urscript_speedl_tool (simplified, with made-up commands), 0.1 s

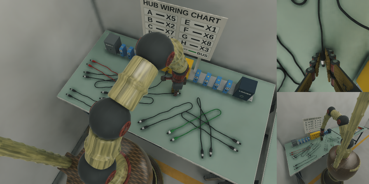R 137 1051 518, 0 100 0, 7 0 100, 14. Base. Camera 1923, -8 89 45, 100 9 0

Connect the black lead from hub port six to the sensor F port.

speedl(in_tool([0.001, -0.002, -0.080, 0.00, 0.00, 0.00]), a=5)
rq_move(240)
set_base([0.000, 0.000, 0.00])
